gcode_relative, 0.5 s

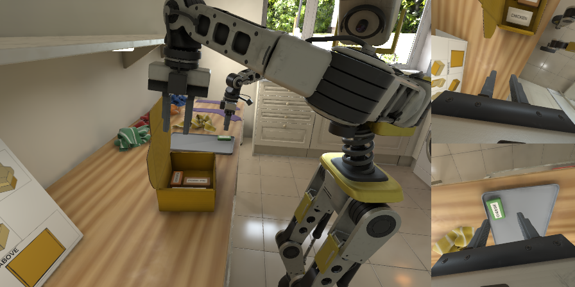R 376 -398 84, 14 0 -99, 3 100 0, 59. L 519 242 306, 11 0 -99, -99 1 -11, 30. Base. Camera 448 740 487, -2 -92 -40, -100 1 2

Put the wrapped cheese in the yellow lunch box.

T1 G91 G1 X-5.0 Y-18.9 Z-8.2
